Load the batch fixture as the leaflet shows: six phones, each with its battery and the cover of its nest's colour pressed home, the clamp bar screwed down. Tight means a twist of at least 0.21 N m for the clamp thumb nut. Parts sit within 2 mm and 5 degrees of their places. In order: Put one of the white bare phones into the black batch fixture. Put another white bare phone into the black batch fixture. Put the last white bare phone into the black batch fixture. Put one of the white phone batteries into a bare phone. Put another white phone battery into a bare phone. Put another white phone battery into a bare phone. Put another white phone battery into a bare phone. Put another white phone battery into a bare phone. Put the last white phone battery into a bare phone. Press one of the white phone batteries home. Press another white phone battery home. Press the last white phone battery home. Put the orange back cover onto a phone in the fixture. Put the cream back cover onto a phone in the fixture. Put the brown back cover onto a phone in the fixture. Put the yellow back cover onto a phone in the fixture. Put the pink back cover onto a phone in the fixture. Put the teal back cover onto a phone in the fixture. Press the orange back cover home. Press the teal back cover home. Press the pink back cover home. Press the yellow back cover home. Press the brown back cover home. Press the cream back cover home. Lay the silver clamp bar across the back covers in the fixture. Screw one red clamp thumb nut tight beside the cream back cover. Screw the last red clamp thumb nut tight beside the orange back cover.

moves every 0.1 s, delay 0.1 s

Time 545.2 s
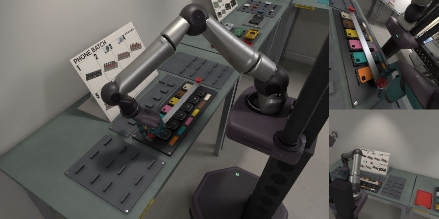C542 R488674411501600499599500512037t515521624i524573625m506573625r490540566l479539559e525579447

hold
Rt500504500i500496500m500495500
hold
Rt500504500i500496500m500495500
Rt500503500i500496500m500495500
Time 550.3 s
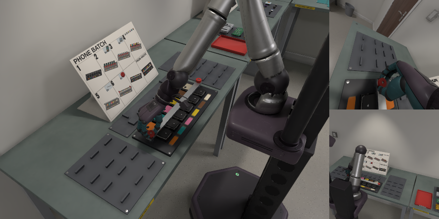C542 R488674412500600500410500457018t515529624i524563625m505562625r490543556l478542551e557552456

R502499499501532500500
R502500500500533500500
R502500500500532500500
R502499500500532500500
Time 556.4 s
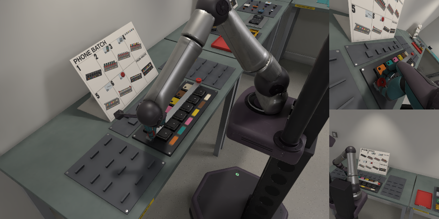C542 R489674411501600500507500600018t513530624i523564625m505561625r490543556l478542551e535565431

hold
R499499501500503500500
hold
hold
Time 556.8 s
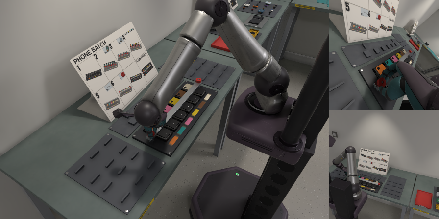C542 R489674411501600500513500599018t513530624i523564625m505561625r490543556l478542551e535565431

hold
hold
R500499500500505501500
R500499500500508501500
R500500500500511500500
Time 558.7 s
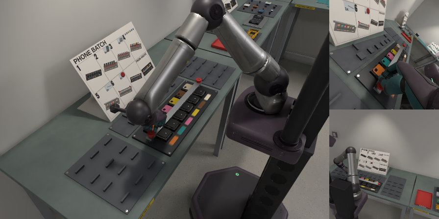C542 R489674413501600501532498595000t530554616i523557625m504556624r490543556l478542551e532568431

Ri498485494
R502499494t491503499i499488495m501487494l500500501
R502497493t489488505i501500499m499500498r500498504l501499503
R502496493t487470508i501513500m500514500r500496506l501498507
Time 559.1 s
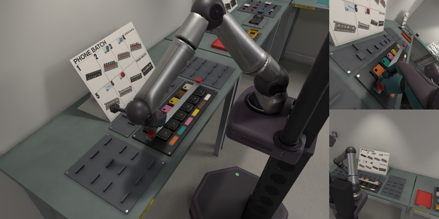C542 R489674413501600501532498595000t530555616i522557625m506556625r490543556l478542551e532567431

R501495494t488469509m500514500r500499505l500499504
Rt484465508i501513500m500517500r500500503l500499502
R504497494t486457506i500508500m500509500r500500502l500500502
Rt483460503r500500502
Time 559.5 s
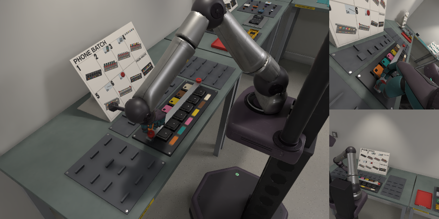C542 R488672412501600500532499595026t524532622i524572625m506574625r490541562l478540556e533567431

Rt491485500m500500501r500500502
Rt498506500m500499500r500500502l500500501
R501499501t502513501r500500502
hold
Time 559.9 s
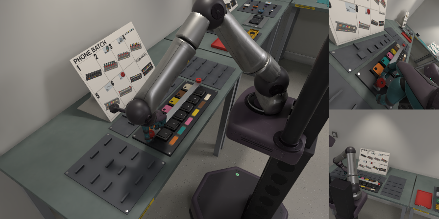C542 R489673411501600500531499595049t512511624i523575625m506575625r490540565l478540559e533567431

Rl501499501
Rt501502500
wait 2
R501495500
R501490500
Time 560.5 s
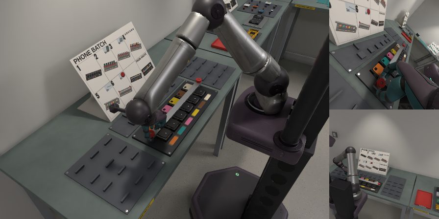C542 R489673411501600500531499595041t515518625i523575625m506575625r490540566l479539560e533567431

R501483500
R501478500t500497500i500503501m500503501
R500474498
R499473496t500494500i500506500m500506500
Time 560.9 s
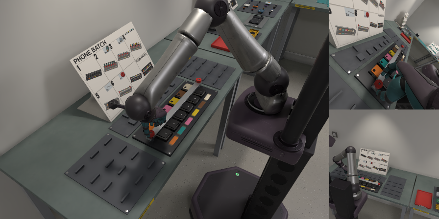C542 R489667411501600500531499595044t515517625i523577626m506577626r490540566l479539560e535565431

R497473492t500494500i500506500m500506500
R495472488
R494468484t500490500i500510500m500510500
R492464482t500495500i500504500m500505500
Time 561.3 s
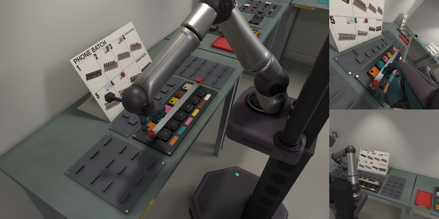C542 R487659408501600500531499595057t515511625i523583626m506583626r490540566l479539560e537563431

R491459480t500485500i500514500m500514500
R490458479t500494500i500506500m500506500
R491461480t500486499i500510500m500514500
R492467483t500492499i500507499m500508499
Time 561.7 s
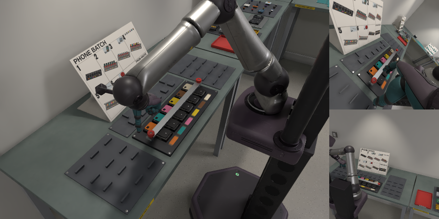C542 R484646402501600500531499595082t515498625i523596626m506595626r490540566l479539560e539562429

R495477488t501491498i500507498m500509499
R497485492i500504499
R499492496t500498499
hold
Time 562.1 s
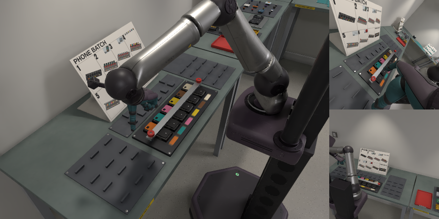C542 R482638398501600500531499595096t515488623i523602626m506606625r490540566l479539560e539562426

Ri500503499
hold
hold
hold
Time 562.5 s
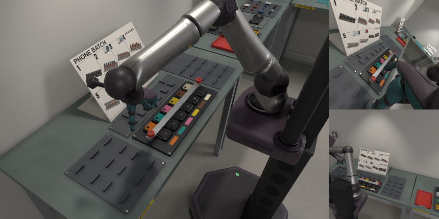C542 R481638397501600500531499595096t515488623i523605624m506606625r490540566l479539560e538562426

hold
hold
hold
hold
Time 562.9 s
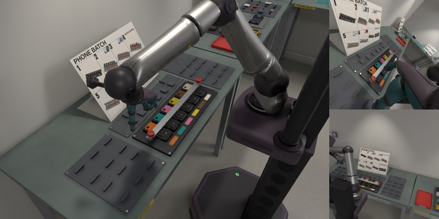C542 R481638397501600500531499595096t515488623i523606624m506606625r490540566l479539560e538562426

hold
hold
hold
hold
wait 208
done
